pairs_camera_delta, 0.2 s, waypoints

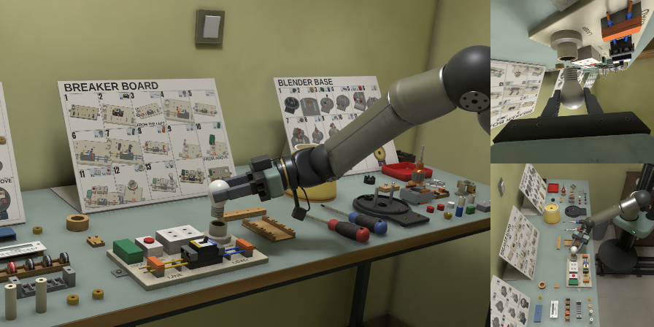R -52 55 1231, -97 26 -4, 11 28 -95, 43. Camera 500, 9 -96 -27

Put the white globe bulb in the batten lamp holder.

position x=+2 y=+4 z=+2 rotation rx=+0.0 ry=+0.0 rz=-0.1 grip=-3
